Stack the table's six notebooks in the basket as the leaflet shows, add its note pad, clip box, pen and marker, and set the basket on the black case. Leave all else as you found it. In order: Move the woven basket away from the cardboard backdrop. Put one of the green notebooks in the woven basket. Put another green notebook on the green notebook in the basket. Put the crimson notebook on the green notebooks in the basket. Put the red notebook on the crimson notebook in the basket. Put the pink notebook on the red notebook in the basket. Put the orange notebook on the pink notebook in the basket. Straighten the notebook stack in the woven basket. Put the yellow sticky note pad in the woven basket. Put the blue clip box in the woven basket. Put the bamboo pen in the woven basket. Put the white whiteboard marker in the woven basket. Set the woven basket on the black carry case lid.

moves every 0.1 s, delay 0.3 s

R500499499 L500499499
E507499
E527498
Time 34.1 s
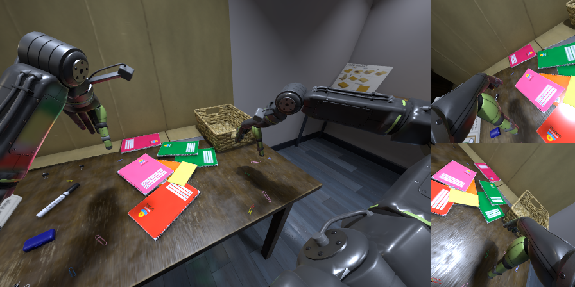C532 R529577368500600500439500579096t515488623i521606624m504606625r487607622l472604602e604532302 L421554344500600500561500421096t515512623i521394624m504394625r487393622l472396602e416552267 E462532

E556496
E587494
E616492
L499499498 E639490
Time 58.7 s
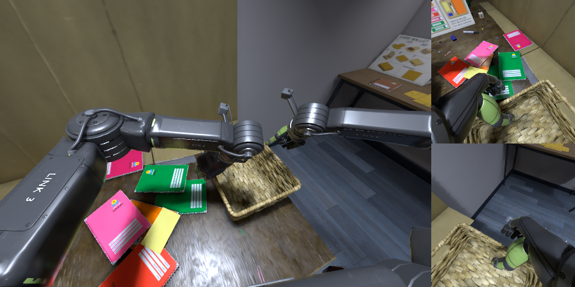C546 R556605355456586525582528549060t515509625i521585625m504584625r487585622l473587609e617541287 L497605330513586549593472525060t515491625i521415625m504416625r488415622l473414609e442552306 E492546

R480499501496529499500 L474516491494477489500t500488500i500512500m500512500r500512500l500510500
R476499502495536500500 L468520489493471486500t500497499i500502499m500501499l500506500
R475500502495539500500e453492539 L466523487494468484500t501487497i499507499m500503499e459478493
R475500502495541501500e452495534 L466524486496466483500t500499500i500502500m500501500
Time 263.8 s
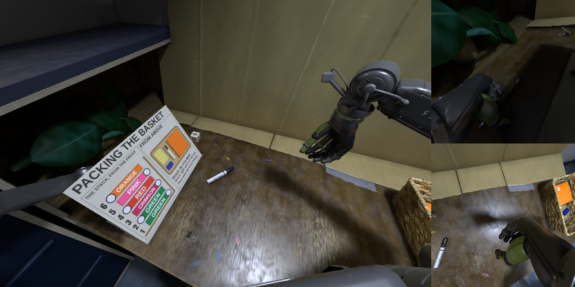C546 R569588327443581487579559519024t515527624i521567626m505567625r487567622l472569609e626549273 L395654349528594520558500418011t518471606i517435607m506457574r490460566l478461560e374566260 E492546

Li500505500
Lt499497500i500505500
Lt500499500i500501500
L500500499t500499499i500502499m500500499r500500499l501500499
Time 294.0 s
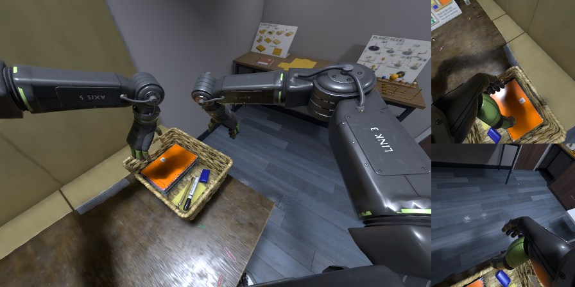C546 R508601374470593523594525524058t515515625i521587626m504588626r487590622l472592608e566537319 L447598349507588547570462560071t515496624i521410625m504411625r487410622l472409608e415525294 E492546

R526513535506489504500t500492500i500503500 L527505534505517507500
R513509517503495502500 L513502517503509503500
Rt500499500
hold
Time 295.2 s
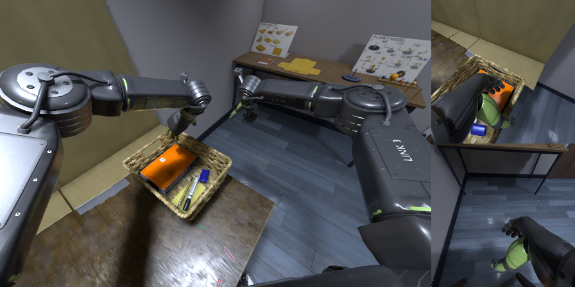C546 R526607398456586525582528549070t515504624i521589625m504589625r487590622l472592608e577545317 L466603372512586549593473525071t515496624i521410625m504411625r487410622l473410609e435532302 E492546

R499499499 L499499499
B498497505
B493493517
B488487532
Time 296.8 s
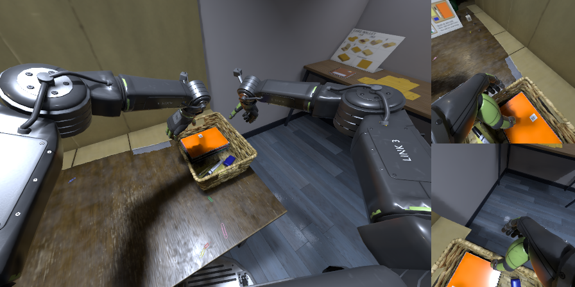C546 R525607398455586525582529549070t515504624i521589625m504589625r487590622l472592608e576545317 L466602372512586549593472525071t515496624i521410625m504411625r487410622l473410609e435532304 E492546

hold
hold
hold
hold
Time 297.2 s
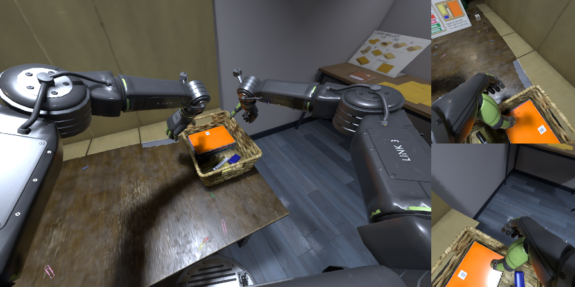C546 R525607398456586525582528549070t515504624i521589625m504589625r487590622l472592608e576545317 L466603372512586549593472526071t515496624i521410625m504411625r487410622l473410609e435532302 E492546

hold
hold
hold
hold
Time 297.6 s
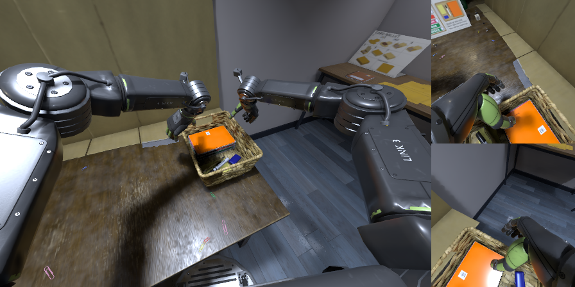C546 R525607398456586525582528549070t515504624i521589625m504589625r487590622l472592608e577545317 L466603372512586549593472525071t515496624i521410625m504411625r487410622l473410609e435532302 E492546

hold
R499509499 L499513498e498516504
R498521499 L500528498e498526506
R498530499500499500500 L499537498
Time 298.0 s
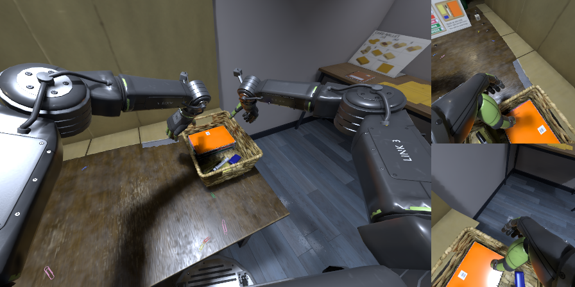C546 R525607398456586525582528549070t515504624i521589625m504589625r487590622l472592608e577545317 L466603372512586549593472526071t515496624i521410625m504411625r487410622l473410609e435532302 E492546

R498532499 L498538499500499500500
R499530498 L498536498
R499524498501500499500 L499529497e500527502
R499513498 L499516497e498520501
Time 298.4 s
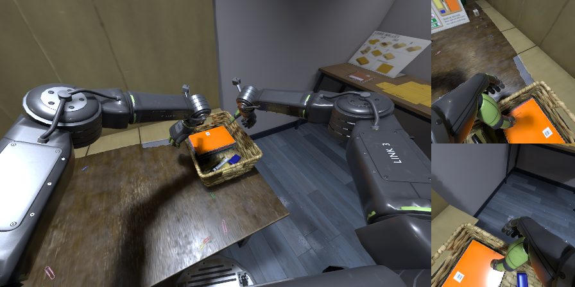C546 R525619398455586524582529550070t515504624i521589625m504589625r487590622l472592608e575551318 L466618371512587549593473526071t515496624i521410625m504411625r487410622l473410609e435542304 E492546

Le498510500
hold
hold
hold
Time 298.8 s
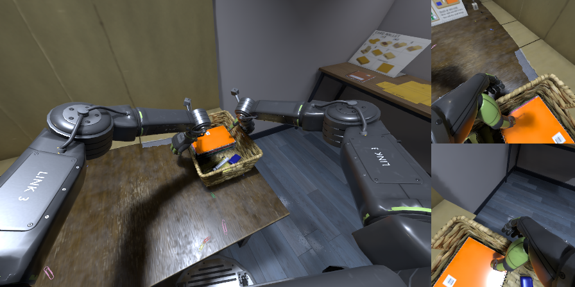C546 R525626398456586525582528550070t515504624i521589625m504589625r487590622l472592608e574555318 L466625371512586549592473526071t515496624i521410625m504411625r487410622l473410609e435549305 E492546

hold
R499498498
R498498498 L498498498
hold
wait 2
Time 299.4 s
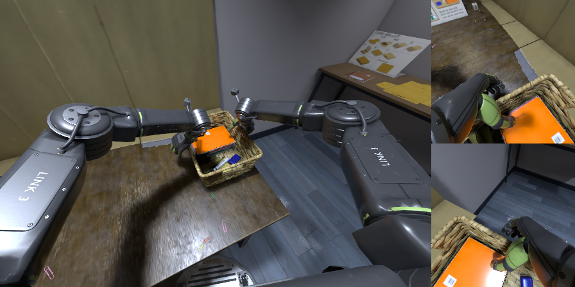C546 R524626397456586525582528550070t515504624i521589625m504589625r487590622l472592608e574555318 L466625371512586549592473526071t515496624i521410625m504411625r487410622l473410609e435549305 E492546

Rt500505500i500495500m500495500r500495500l501492501 Lt500493500i500506500m500505500r500505500l500504500
L500499499l500504500
R500498499i500495500m500495500r500495500l500493501 Lt500493500i500506500m500505500r500505500l499503500
Rt500504500i500495500m500495500r500495500l500495500 Lt500494500i500506500m500505500r500505500l499499499
Rt500504500i500495500m500495500r500495500l500495500 Li500505500m500505500r500505500l499497498
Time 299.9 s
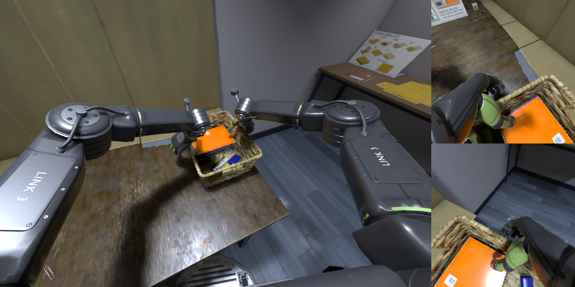C546 R524626397456586525582528550065t515507624i521587625m504587625r487587622l473587609e574555318 L465625371512586549592473526065t515493624i521414625m504413625r487412622l473413610e435549305 E492546

Rt500504500i500495500m500495500r500495500l500496500 Lt500495500i500505500m500505500r500505500l499497498
Rt500504500i500495500m500495500r500495500l500495500 Lt500496500i500505500m500505500r500505500l499492498
Rt500504500i500495500m500495500r500495500l500495500 Lt500496500i500505500m500505500r500505500
Rt500504500i500495500m500495500r500495500l500495500 Lt500497500i500505500m500505500r500505500
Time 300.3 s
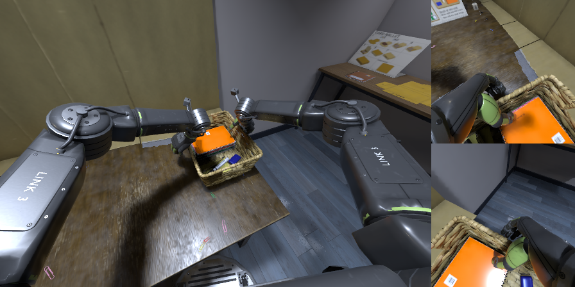C546 R525626398456586525582528550052t515512624i521580625m504580625r488580622l473579609e574555318 L466625371512586549592473526050t515486624i521421625m504420625r487419622l473417611e435549305 E492546

Rt500504500i500495500m500495500r500495500l500495500 Lt500497500i500505500m500505500r500505500
Rt500504500i500495500m500495500r500495500l500495500 Lt500497500i500505500m500505500r500505500
Rt500505500i500495500m500495500r500495500l500495500 Lt500497500i500505500m500505500r500505500
Rt500505500i500495500m500495500r500495500l500495500 Lt499497500i500505500m500505500r500505500
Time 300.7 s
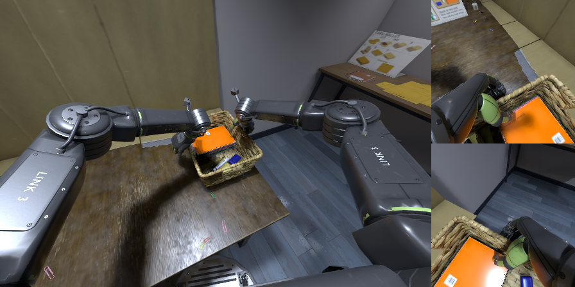C546 R525626398456586525582528550043t515516624i521574625m504574625r488575622l473574609e574555318 L466625371512586549592473526041t515482624i521427625m504426625r487425622l472410609e435549305 E492546

Rt500505500i500495500m500495500r500495500l500495500 Lt499497500i500504500m500505500r500505500
Rt500505500i500495500m500495500r500495500l500495500 Lt500502500i500505500m500505500r500505500
Rt500505500i500495500m500495500r500495500l500495500 Li500505500m500505500r500505500
Rt500505500i500495500m500495500r500495500l500495500 Li500505500m500505500r500505500
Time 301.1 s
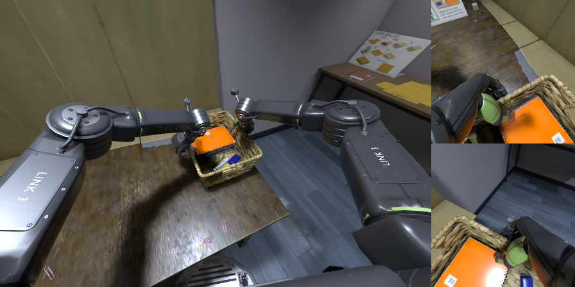C546 R525626398456586525582528550031t515522624i521568625m504568625r488569622l472567609e574555318 L466625371512586549592473526031t515478624i521433625m504432625r487431622l472410609e435549305 E492546

Rt500505500i500499500m500495500r500495500l500495500 Li500505500m500505500r500505500
Rt499505500m500500499r500495500l500495500 Li500505500m500505500r500505500
Rt499505500r500495500l500495500 Li500505500m500505500r500505500
Rt500505500r500495500l500495500 Li500505500m500505500r500505500
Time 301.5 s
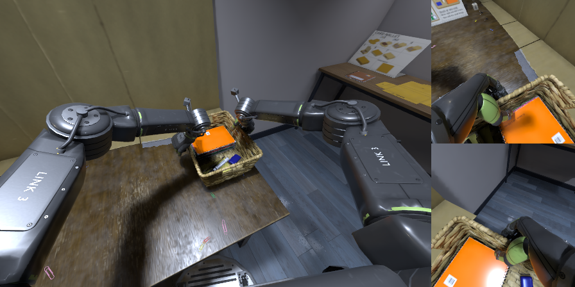C546 R525626398456586525582528550020t516527625i521564626m504562626r488562622l472561609e574555318 L465625371512586549592473526027t515481624i521439625m504438625r488437622l472410609e435549305 E492546

Rt500506500r500500499l500496500 Li500502500m500506500r500505500
Rt500506500m500501501r500500499l501500500 Li500500499m500506500r500505500
Rt500505500 L500499499t500496500i500504499m500501499r500506500
Rt500505500 Lt501486498i499508497m500503497r500505500
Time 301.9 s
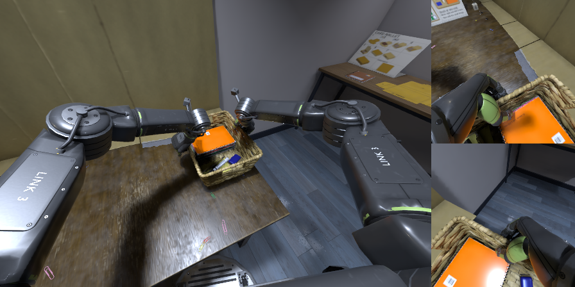C546 R525626398456586525582527550014t515534625i521564626m504563625r487559622l472555610e574555318 L465625371512587549592473527022t515481624i521444626m504445626r488444622l472410609e434549305 E492546

Rt500502499i500498499m500499499l500503499 Lt502476494i499514495m500505496l501501500
Rt501512496i500492498m500496499r501498499 Lt502472491i499516493m500507496r501505498
Rt503522490i500486496m500493497r501496499 Lt502479492i499515493r501506497l500501500
R499497498t504529486i500482494m500491497r501495498 L501497499501500499500t502477492i497518493m501509497l500502501
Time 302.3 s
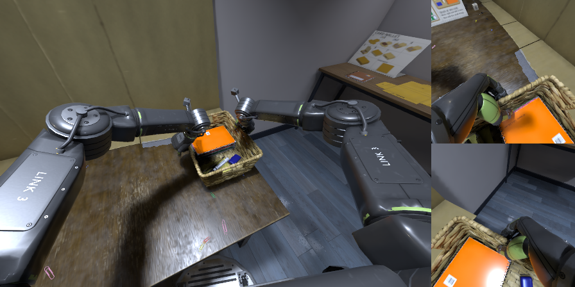C546 R525626398456586525582528550011t515539625i521564626m504564626r487561622l472557610e574555318 L465625371511587549592473527011t516473623i521446625m504446625r487449622l472410609e435549305 E492546

R499490498l500499500 L501490499
R499481497 L500481499t501476491i495519492r501505498
R494471489501502501500 L494474493501503500500t501474490l500499500
R489468476501505501500 L486473486501506500500
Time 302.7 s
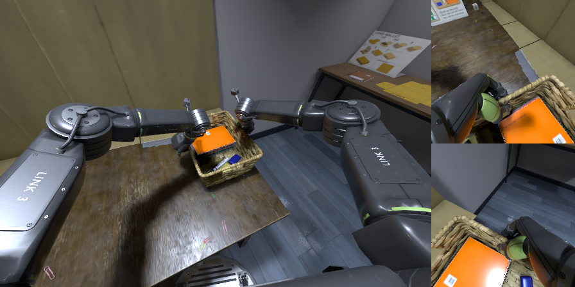C546 R525626397456587525582527550007t516541624i522563625m504562625r488560622l472559609e574554318 L465625371512586549592472527007t517470623i525448625m504448625r488450622l472411609e434549304 E492546

R483477459500508500500r500494498 L477480479501509499500
R480486447500511500500 L470487474500511499500
R479493445500512501500 L470493473500512499500
R481495449500511501500 L474496475500511500500
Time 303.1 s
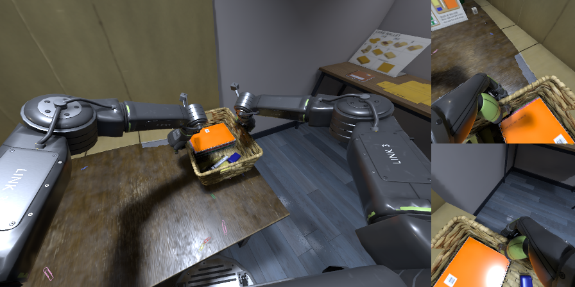C546 R522617390457586527585527546007t516541624i522563625m504562625r488561622l472558609e577548316 L461617367514586548594473521007t517470623i523448626m504449625r488451622l472412610e424541301 E492546

R484495457500509500500 L480497479500509500500
R488494468500507500500e489496503 L486497483500507500500
R493494482500504501500e492496502 L492496490
R498496493
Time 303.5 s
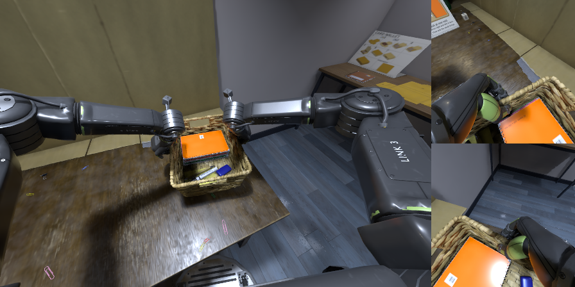C546 R515616369462586533591528532007t516541624i522563625m504562625r487560622l472558609e576546317 L450616356522586545596473506007t516471623i523448626m504449625r488451622l472412610e408537295 E492546

R500496498
hold
R500496499
Li496519491m500508496r500503499
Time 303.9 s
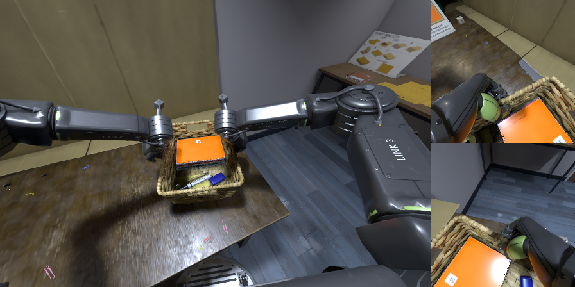C546 R512615363464586535592528527007t516541624i522563625m504562625r487560622l472558609e575546318 L447616353524587544596473501007t516470623i523448626m504449625r488450622l472412610e405536293 E492546

B500499498
B499497493
B498494485
B498491476
